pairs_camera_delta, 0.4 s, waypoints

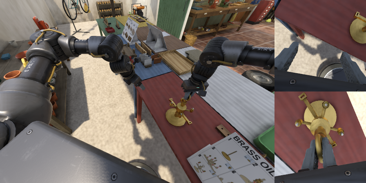R 292 33 591, 0 66 75, -100 6 -5, 10. L 7 -47 626, 38 35 86, 62 59 -52, 84. Base. Camera 713, 0 -66 -75

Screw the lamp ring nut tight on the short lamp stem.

R: position x=+0 y=+1 z=+3 rotation rx=-0.1 ry=-35.4 rz=-40.8 grip=+57 | L: position x=+0 y=+0 z=+0 | base forward=+0 left=+0 turn_left=+0.0
